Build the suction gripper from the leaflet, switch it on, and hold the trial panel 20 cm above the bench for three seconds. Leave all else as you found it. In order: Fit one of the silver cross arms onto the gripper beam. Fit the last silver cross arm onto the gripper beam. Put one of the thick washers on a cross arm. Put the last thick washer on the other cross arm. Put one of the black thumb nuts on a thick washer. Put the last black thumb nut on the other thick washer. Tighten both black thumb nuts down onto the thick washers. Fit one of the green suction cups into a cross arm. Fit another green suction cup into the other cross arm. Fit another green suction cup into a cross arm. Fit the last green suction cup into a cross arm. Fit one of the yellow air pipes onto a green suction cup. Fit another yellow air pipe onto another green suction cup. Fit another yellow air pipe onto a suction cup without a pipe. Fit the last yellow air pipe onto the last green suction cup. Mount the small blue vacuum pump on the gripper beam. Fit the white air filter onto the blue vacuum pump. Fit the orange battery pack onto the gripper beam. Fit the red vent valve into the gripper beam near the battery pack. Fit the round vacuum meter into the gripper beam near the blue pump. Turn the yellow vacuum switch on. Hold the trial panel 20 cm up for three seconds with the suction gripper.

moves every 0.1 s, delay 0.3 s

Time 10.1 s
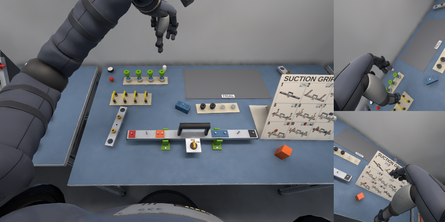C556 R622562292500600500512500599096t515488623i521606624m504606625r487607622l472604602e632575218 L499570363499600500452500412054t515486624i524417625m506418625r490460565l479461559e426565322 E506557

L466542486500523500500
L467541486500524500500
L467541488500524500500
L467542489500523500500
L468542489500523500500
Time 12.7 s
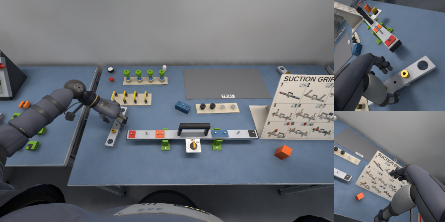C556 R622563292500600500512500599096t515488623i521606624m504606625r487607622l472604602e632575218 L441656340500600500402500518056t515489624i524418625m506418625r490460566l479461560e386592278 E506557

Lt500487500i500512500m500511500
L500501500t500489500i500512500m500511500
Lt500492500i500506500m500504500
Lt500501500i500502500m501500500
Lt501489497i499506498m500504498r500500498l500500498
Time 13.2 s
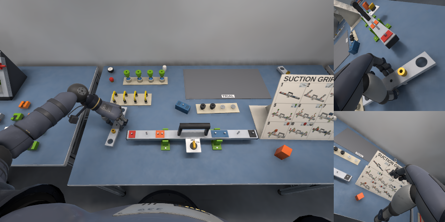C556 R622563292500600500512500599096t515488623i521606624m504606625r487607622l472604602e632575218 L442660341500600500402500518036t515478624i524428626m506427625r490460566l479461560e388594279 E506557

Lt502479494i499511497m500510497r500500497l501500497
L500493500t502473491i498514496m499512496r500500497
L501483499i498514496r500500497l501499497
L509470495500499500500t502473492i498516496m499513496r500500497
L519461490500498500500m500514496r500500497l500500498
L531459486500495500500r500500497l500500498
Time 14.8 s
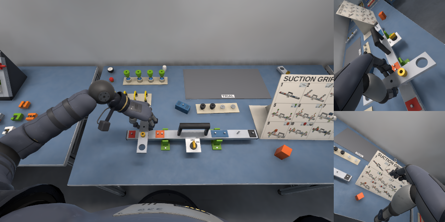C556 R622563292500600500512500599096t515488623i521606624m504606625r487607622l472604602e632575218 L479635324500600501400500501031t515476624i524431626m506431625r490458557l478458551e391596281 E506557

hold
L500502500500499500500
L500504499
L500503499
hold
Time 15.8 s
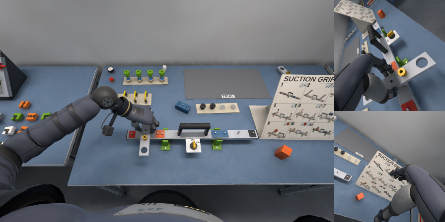C556 R622563292500600500512500599096t515488623i521606624m504606625r487607622l472604602e632575218 L480640323500600500400500500031t515476624i524431626m506431625r490458556l478458551e392598279 E506557

L500500500
hold
L501502499
L501504499
L500505500
L500504500
L500504500
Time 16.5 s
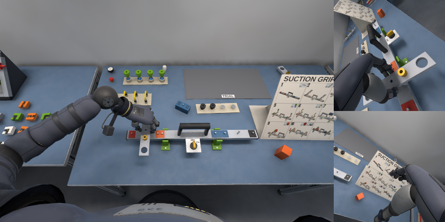C556 R622563292500600500512500599096t515488623i521606624m504606625r487607622l472604602e632575218 L480640323499600500400499500031t515476624i524431626m506431625r490458556l478458551e393598279 E506557

L500504500
L499504500
L499504500
L499506500
L500505500
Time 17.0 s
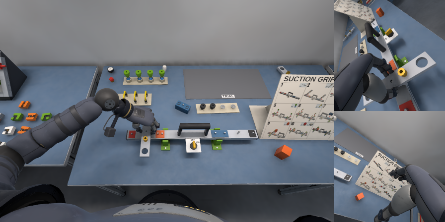C556 R622563292500600500512500599096t515488623i521606624m504606625r487607622l472604602e632575218 L480643323499600500400499500031t515476624i524431626m506431625r490458556l478458551e393599279 E506557

L500504500
L500504500
L500504500
L500504500
hold
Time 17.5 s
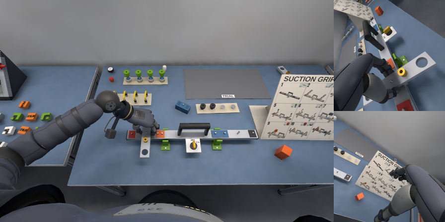C556 R622563292500600500512500599096t515488623i521606624m504606625r487607622l472604602e632575218 L480646323499600500400499500031t515476624i524431626m506431625r490458556l478458551e393599278 E506557

L500502500
L500502500500500500500
hold
Lt502478494i499511497m500509497
Lt500493499i500504499m500503499
Lt500501500i500499500m500499500
Lt500502500i500498500m500498500
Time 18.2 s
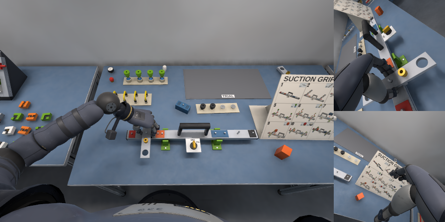C556 R622563292500600500512500599096t515488623i521606624m504606625r487607622l472604602e632575218 L480647323500600501400500500032t515478625i524431626m507431625r490458556l478458551e393600278 E506557

L499500500t500503500i500497500m500497500
L499492499t500503500i500495500m500496500
L499483499t500508500i499490500m500492500r500500503l500502504
L500476500t500506500i500493500r500501504l500501503
L500472500i500496500r500500505l501502506
L501463500r500501505l501500503
L502454501r500500503l500500503
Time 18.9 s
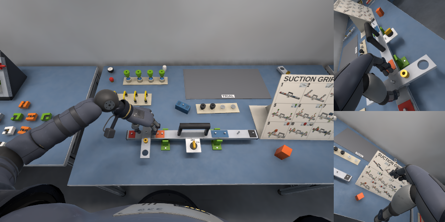C556 R622563292500600500512500599096t515488623i521606624m504606625r487607622l472604602e632575218 L480642323500600501400500500047t515484625i524422626m507423625r490458558l478460553e393598278 E506557

L502448500r500500502l500500502
L500445500t500499500r500500502
L500446501
L500450502l501500501
L500463501r500501501
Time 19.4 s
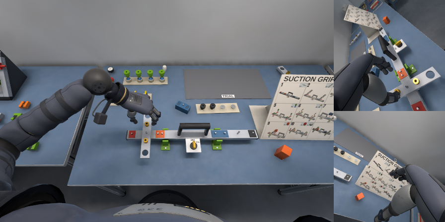C556 R622563292500600500512500599096t515488623i521606624m504606625r487607622l472604602e632575218 L480619323500600501400500500051t515486625i524421626m507421625r490458564l478460558e392593285 E506557

L499476501
L500488500
hold
hold
hold
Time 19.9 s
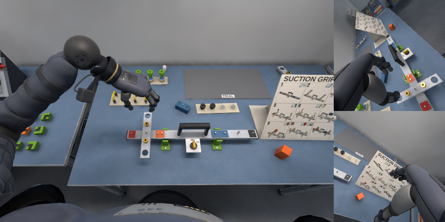C556 R622563292500600500512500599096t515488623i521606624m504606625r487607622l472604602e632575218 L480599324500600501400500500050t515486625i524421626m507421625r490460566l479460559e393586294 E506557

B500500498
B500500493
B500500485
B500500477
R501500499 B500500469
B500500461
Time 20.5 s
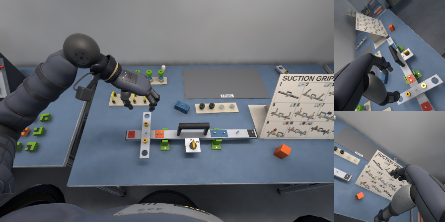C556 R622563292500600500512500599096t515488623i521606624m504606625r487607622l472604602e632575219 L480599324500600500400500500050t515486625i524421626m507421625r490460566l479460559e393585294 E506557

R501500499 B500500454
B500500448
B500500442
L501500500 B500500436
R501500499 B500500431
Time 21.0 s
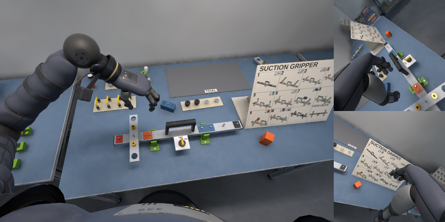C556 R622563292500600500512500599096t515488623i521606624m504606625r487607622l472604602e632575221 L480599324500600500400500500050t515486625i524421626m507421625r490460566l479460559e392585292 E506557

B500500427
B499500423
B499500420
L500499499 B500500417
L500499499500501500500 B500500416
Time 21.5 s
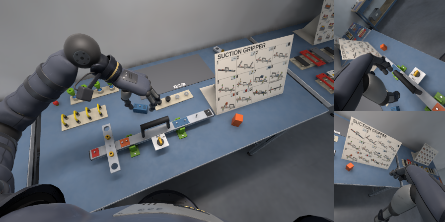C557 R623563291500600500512500599096t515488623i521606624m504606625r487607622l472604602e632575222 L480599324500600500400500500050t515486625i524421626m507421625r490460566l479460559e391585291 E506557

R500500500 B500500415
B500500415
B500500415
B500500417
B500500420
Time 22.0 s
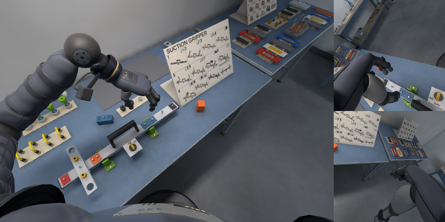C557 R623563291500600500512500599096t515488623i521606624m504606625r487607622l472604602e632575222 L480599324500600500400500501050t515486625i524421626m507421625r490460566l479460559e391585291 E506557

B500500423
B499500426
B499500430
B500500435
B500500441
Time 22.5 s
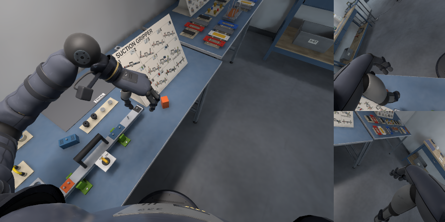C556 R623563291500600500512500599096t515488623i521606624m504606625r487607622l472604602e631575222 L480599324500600500400500501050t515486625i524421626m507421625r490460566l479460559e392585292 E506557

R499500501 B500500447
B500500454
L499500500 B500500461
B500500469
B500500476
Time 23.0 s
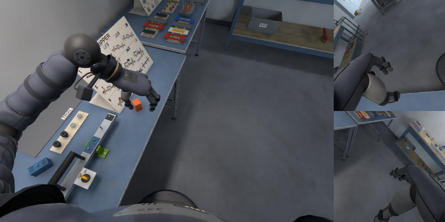C556 R622563291500600500512500599096t515488623i521606624m504606625r487607622l472604602e631576221 L480599324500600500400500501050t515486625i524421626m507421625r490460566l479460559e392585293 E506557

R499500501 L499500500500499500500 B500500484
R498500502 L498500500 B500500491
B503500500
B510500508
R500500501 B520500516
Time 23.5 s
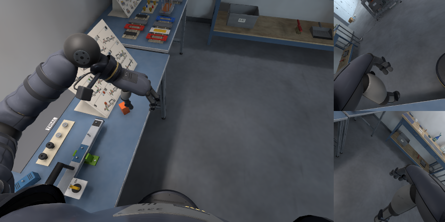C556 R622563292500600500512500599096t515488623i521606624m504606625r487607622l472604602e631575219 L480599324499600500400499500050t515486625i524421626m507421625r490460566l479460559e393585294 E506557

B530500524
R500501506 B540501532
B548502539
B555502543
L498501501 B561502545
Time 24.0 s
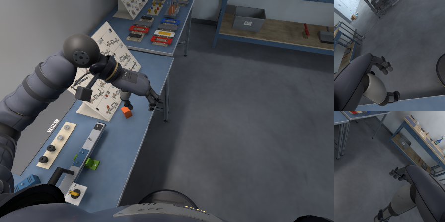C556 R622563292500600500512500599096t515488623i521606624m504606625r487607622l472604602e631575216 L480598324500600501400500500050t515486625i524421626m507421625r490460566l479460559e394585295 E506557

B566503549
B568503552
B569503552
B569503551
B567503550
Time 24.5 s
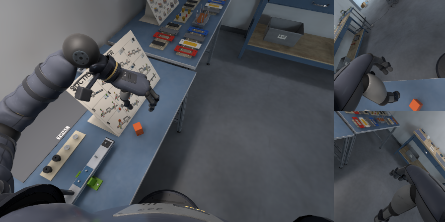C556 R622563292500600500512500599096t515488623i521606624m504606625r487607622l472604602e631575212 L480599324499600501400499500050t515486625i524421626m507421625r490460566l479460559e394585293 E506557

B563503547
B558503543
B551502537
B543502530
B534501524
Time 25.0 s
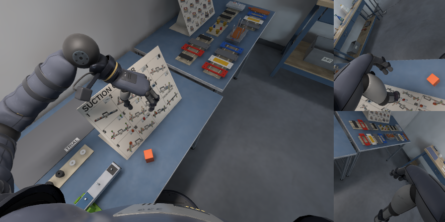C557 R622563292500600500512500599096t515488623i521606624m504606625r487607622l472604602e631575212 L480599323500600500400500500050t515486625i524421626m507421625r490460566l479460559e394585292 E506557

B524501517
R500499496 L501498497 B514501509
hold
hold
hold
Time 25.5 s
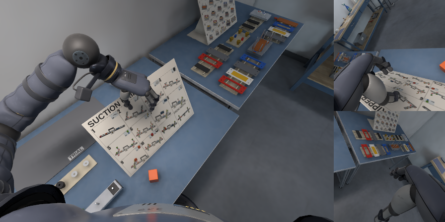C557 R622563292500600500512500599096t515488623i521606624m504606625r487607622l472604602e632575216 L480599323500600500400500500050t515486625i524421626m507421625r490460566l479460559e393585293 E506557

hold
hold
L500491505t500502500i500498500m500497500
L498481509500499500500t500503500i500497500
L491477521500496500500
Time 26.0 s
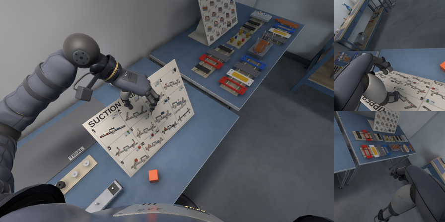C556 R622563292500600500512500599096t515488623i521606624m504606625r487607622l472604602e632575219 L480598324500600500400500500050t515486625i524421626m507421625r490460566l479460559e393585295 E506557

L483481535500492500500
L477491547500488500500
L475502553500484500500
L476510553500481500500
L477515550500481500500
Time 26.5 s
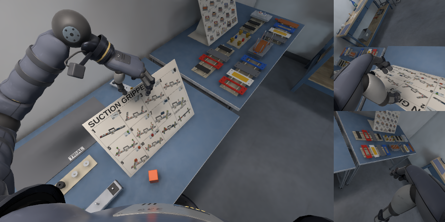C556 R622563292500600500512500599096t515488623i521606624m504606625r487607622l472604602e631575219 L475590335500600500400500492056t515488625i524418626m507418625r490460566l479460559e394581299 E506557

L478519548501481500500
L479524548501480501500
L479529547501480501500
L479531546501481500500
L479534544501481500500
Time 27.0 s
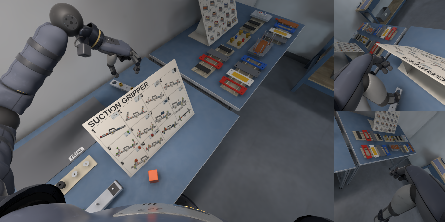C556 R622563292500600500512500599096t515488623i521606624m504606625r487607622l472604602e632575218 L463597362500600500409500459056t515488625i524418626m507418625r490460566l479460559e394580299 E506557

L481537542501480500500
L482541538501480500500
L483545534501481501500
L485549529501482501500
L488552524501483500500
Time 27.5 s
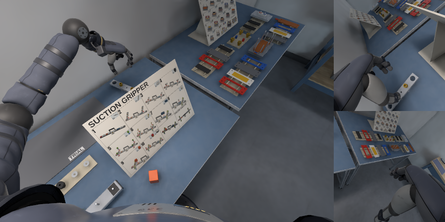C556 R622563292500600500512500599096t515488623i521606624m504606625r487607622l472604602e632575218 L453614386500600499429500429056t515488625i524418626m507418625r490460566l479460559e400583302 E506557

L491555516501487500500
L494554509501491501500
L498543504
L501529501
L501515500
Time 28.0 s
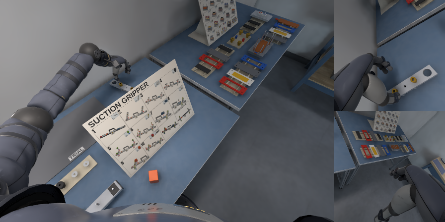C556 R622563292500600500512500599096t515488623i521606624m504606625r487607622l472604602e632575218 L446641399500600499452499412056t515488625i524418626m507418625r490460566l479460559e409590303 E506557

hold
hold
hold
L501506498
L502512497
L502516497
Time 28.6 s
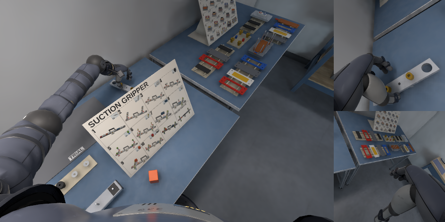C556 R622563292500600500512500599096t515488623i521606624m504606625r487607622l472604602e632575218 L446651400500600500454500411056t515488625i524418626m507418625r490460566l479460559e413593303 E506557

L502517499
L501516499
L500513499t500495500i500504500m500504500
L500507499t500487500i500512500m500512500
L500503500i500512500m500512500
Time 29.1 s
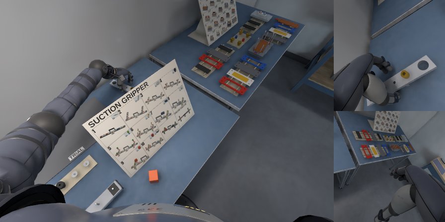C556 R622563292500600500512500599096t515488623i521606624m504606625r487607622l472604602e632575218 L446657399500600500454500411056t515488625i524418626m507418625r490460566l479460559e415595303 E506557

Lt500489500i500512500m500512500
L500500500t500497499i500502499m500502499
Lt501487496i499506498m499505497r500500498l500500499
Lt502476493i498510497m499509496r500500497l500500497
L499498500t502473491i498513497m499512496
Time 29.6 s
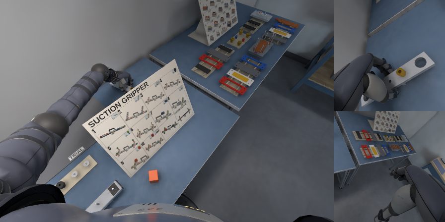C556 R622563292500600500512500599096t515488623i521606624m504606625r487607622l472604602e632575218 L446661399500600500454500411033t515478625i524430626m507430626r490460566l479460559e417596303 E506557

L500490500t502473492i499514497m500513496r500500497l501499498
L501480499i499515496r500500497l501499498
L502469496l501499498
L503460493t503473491r500500497l500500498
L505452491e478489496
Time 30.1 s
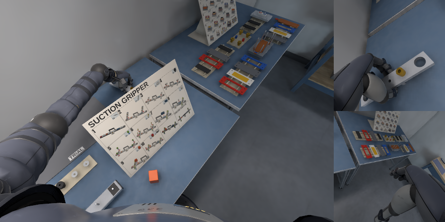C557 R622563292500600500512500599096t515488623i521606624m504606625r487607622l472604602e632575218 L446660398500600500454500411031t515475624i523430625m506430625r490460562l479460556e416596302 E506557

L506447489500501499500m499513495r500499497l500500498
L507445487
L507444485
L508442484r500499499l500499498
L508441484
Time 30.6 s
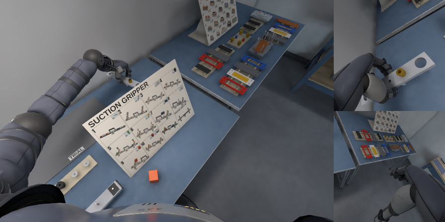C556 R622562292500600500512500599096t515488623i521606624m504606625r487607622l472604602e632575218 L448638395500600500453500411031t515476624i524431625m507430625r490459558l479460553e406591300 E506557

L507440484499501500500
L506441484r500499499
L505444486
L505450487
L504461490
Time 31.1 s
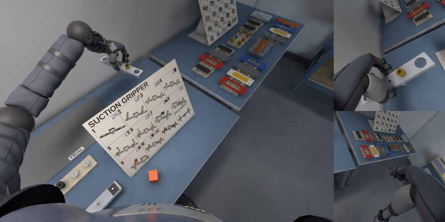C556 R622562292500600500512500599096t515488623i521606624m504606625r487607622l472604602e632575218 L452608386500600500453500412031t515476624i524431625m507430625r490458557l478458551e399584301 E506557

L503473492
L501486496
hold
L500499500
hold
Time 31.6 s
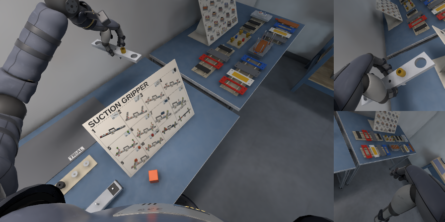C556 R622563292500600500512500599096t515488623i521606624m504606625r487607622l472604602e632575218 L454586380500600500453500412031t515476624i524431625m507430625r490457556l478458551e398576305 E506557

hold
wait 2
L501499500
hold
hold
Lt504473491
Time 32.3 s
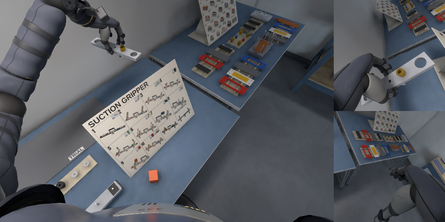C556 R622562292500600500512500599096t515488623i521606624m504606625r487607622l472604602e632575218 L454584380500600500452500412031t515476624i524431625m507430625r490457556l478458551e399575305 E506557

hold
B498500497
B490500488
B478500476
R502499494 B466501468
L502494493 B455501462
